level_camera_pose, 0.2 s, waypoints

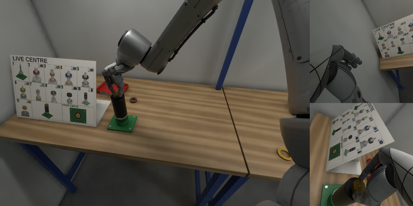R -154 366 477, 0 100 -1, -78 0 63, 14, tips 15 29 134, 17 71 135, 7 49 67, -11 46 60. L -629 56 117, 0 100 0, 34 0 -94, 104, tips 9 10 133, 25 -112 135, 7 -113 135, -11 -113 131. Base. Head -20 41. Camera 557, 0 66 75, 100 0 0
R461592369500600499422500563014t500500500i500500500m500500500r500500500 L343514279500600500534500406104t500500500i500500500m500500500r500500500 B500500500 E500500

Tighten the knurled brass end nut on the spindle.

R461592369500600500428500570000t502516495i502485496m500499500
